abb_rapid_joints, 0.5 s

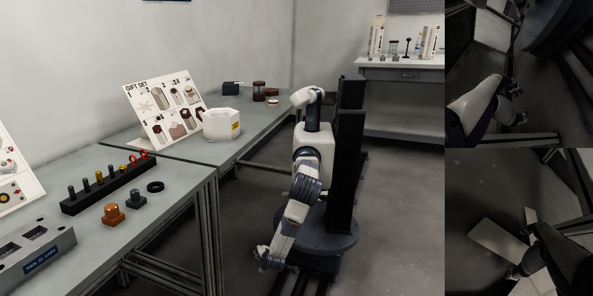R joints -31 13 51 64 57 -35 -46, 68 -606 30, -18 4 -98, 81 -56 -17, 87, tips 15 -4 125, 23 98 126, 6 98 125, -10 40 66, -22 39 60. L joints -4 106 -68 105 16 48 -10, 245 435 313, 42 -18 -89, 3 98 -19, 42, tips 15 -18 124, 24 -75 125, 7 -75 125, -10 -41 66, -21 -39 59. Torso joints 205. Base. Camera 114 1513 1327, 23 -89 -39, -97 -23 -5
T_ROB_R: MoveAbsJ [-31.0,13.5,51.1,64.0,57.2,-35.1,-46.4], vmax, fine, tool0;
T_ROB_R: g_MoveTo 86.9;
T_ROB_R: Set_thumb [14.8,-4.1,124.6];
T_ROB_R: Set_index [23.3,98.2,125.9];
T_ROB_R: Set_middle [6.4,97.5,125.3];
T_ROB_R: Set_ring [-9.8,40.3,66.0];
T_ROB_R: Set_little [-21.6,39.0,60.0];
T_ROB_L: MoveAbsJ [-3.6,105.6,-68.2,105.2,15.6,47.6,-10.2], vmax, fine, tool0;
T_ROB_L: g_MoveTo 42.0;
T_ROB_L: Set_thumb [14.9,-18.3,124.3];
T_ROB_L: Set_index [23.7,-75.3,125.2];
T_ROB_L: Set_middle [6.7,-75.1,125.1];
T_ROB_L: Set_ring [-9.7,-40.5,65.9];
T_ROB_L: Set_little [-21.1,-39.3,59.4];
Set_torso [205.0];
Set_base [0.0,0.0,0.0];

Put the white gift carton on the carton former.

T_ROB_R: MoveAbsJ [-30.6,13.7,51.0,63.0,57.9,-34.6,-47.3], vmax, fine, tool0;
T_ROB_R: g_MoveTo 70.8;
T_ROB_R: Set_thumb [14.8,6.9,124.5];
T_ROB_R: Set_index [23.3,88.2,125.9];
T_ROB_R: Set_middle [6.4,85.5,125.3];
T_ROB_R: Set_ring [-9.9,40.4,66.3];
T_ROB_R: Set_little [-21.4,39.0,60.1];
T_ROB_L: g_MoveTo 41.4;
T_ROB_L: Set_thumb [15.0,-18.3,123.9];
T_ROB_L: Set_index [23.6,-74.7,125.9];
T_ROB_L: Set_ring [-9.7,-40.6,66.0];
T_ROB_L: Set_little [-21.4,-39.7,58.9];
Set_base [0.0,0.1,0.0];
